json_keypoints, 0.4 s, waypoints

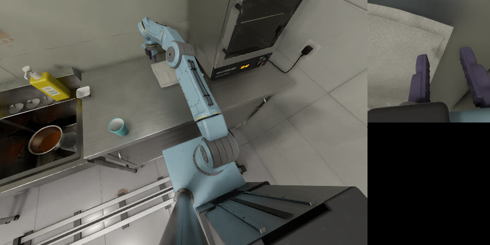R 774 81 47, 3 2 -100, 87 48 4, 33. Camera -2 162 607, 42 -16 -90, -36 -93 0
{"arm": {"points": [769.4, 79.3, 167.1, 750.2, 68.5, 46.2, 796.9, 94.3, 48.3]}}

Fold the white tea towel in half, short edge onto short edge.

{"arm": {"points": [767.0, 82.3, 134.0, 747.9, 71.5, 13.0, 794.6, 97.3, 15.1]}}
